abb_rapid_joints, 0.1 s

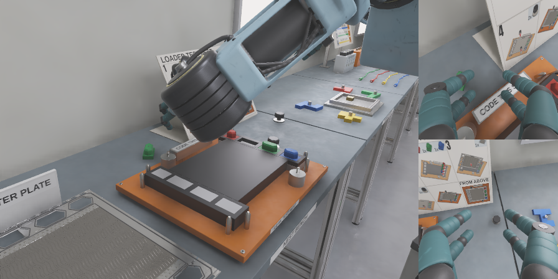R joints 23 53 -26 127 37 -79 129, 520 -238 273, 64 6 -76, 10 -99 0, 50, tips 19 -33 131, 19 33 131, -19 33 131, -19 -33 131. L joints 14 51 -36 107 35 -46 109, 532 227 120, 62 -24 -75, -38 -93 -1, 42, tips 19 29 131, 19 -29 131, -19 -29 131, -19 29 131. Torso joints 861. Base. Camera -183 688 449, 71 -57 -41, -61 -79 4
T_ROB_R: MoveAbsJ [22.6,52.9,-25.8,126.6,36.8,-79.3,128.9], vmax, fine, tool0;
T_ROB_R: g_MoveTo 49.8;
T_ROB_R: Set_thumb [18.6,-33.1,131.2];
T_ROB_R: Set_index [18.6,32.9,131.4];
T_ROB_R: Set_middle [-18.6,32.9,130.9];
T_ROB_R: Set_ring [-18.6,-33.0,130.9];
T_ROB_L: MoveAbsJ [13.7,51.3,-36.3,107.2,35.5,-46.3,109.3], vmax, fine, tool0;
T_ROB_L: g_MoveTo 42.3;
T_ROB_L: Set_thumb [18.6,29.3,130.7];
T_ROB_L: Set_index [18.6,-29.1,131.1];
T_ROB_L: Set_middle [-18.6,-29.0,130.9];
T_ROB_L: Set_ring [-18.6,29.3,130.9];
Set_torso [860.5];
Set_base [0.0,0.0,0.0];

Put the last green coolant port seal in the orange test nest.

T_ROB_R: MoveAbsJ [22.6,52.9,-25.8,126.6,36.8,-79.4,128.9], vmax, fine, tool0;
T_ROB_R: g_MoveTo 50.0;
T_ROB_R: Set_thumb [18.6,-32.8,131.1];
T_ROB_R: Set_index [18.6,32.9,131.3];
T_ROB_R: Set_middle [-18.6,32.6,130.9];
T_ROB_R: Set_ring [-18.6,-32.9,130.9];
T_ROB_L: MoveAbsJ [26.2,51.0,-40.6,88.3,61.7,-42.0,80.2], vmax, fine, tool0;
T_ROB_L: g_MoveTo 42.4;
T_ROB_L: Set_thumb [18.6,29.4,130.7];
T_ROB_L: Set_index [18.6,-28.5,130.3];
T_ROB_L: Set_ring [-18.6,29.4,130.9];
Set_base [0.2,-0.1,0.0];
